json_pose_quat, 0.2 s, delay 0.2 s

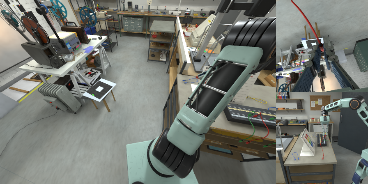R 377 -347 1215, 27 59 -77, -91 41 0, 10. Base. Camera -4 123 1589, 64 -10 -76, -16 -99 0
{"arm": {"position": [0.377, -0.347, 1.215], "rotation": [0.288, -0.509, 0.790, 0.186], "gripper": 0.010}, "base": [0.000, 0.000, 0.000]}

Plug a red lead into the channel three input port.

{"arm": {"position": [0.374, -0.349, 1.233], "rotation": [0.283, -0.513, 0.790, 0.182], "gripper": 0.000}}
